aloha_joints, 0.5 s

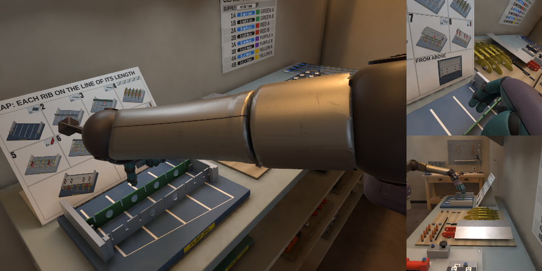R joints -84 84 -74 71 28 62 101, 552 334 100, 29 -5 -95, 44 -88 18, 50, tips 15 14 125, 23 80 125, 7 79 125, -10 40 66, -21 39 59. Torso joints 760. Base. Camera 76 590 444, 63 -62 -46, -72 -69 -7
[-1.461, 1.464, -1.293, 1.236, 0.495, 1.082, 1.762, 0.52, 0.015, 0.014, 0.125, 0.023, 0.080, 0.125, 0.007, 0.079, 0.125, -0.010, 0.040, 0.066, -0.021, 0.039, 0.059, 0.760, 0.000, 0.000, 0.000]

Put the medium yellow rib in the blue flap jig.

[-1.289, 1.342, -1.227, 1.213, 0.536, 1.225, 1.574, 0.39, 0.015, 0.021, 0.124, 0.023, 0.076, 0.125, 0.007, 0.076, 0.125, -0.010, 0.040, 0.065, -0.021, 0.039, 0.059, 0.761, 0.000, 0.000, 0.000]
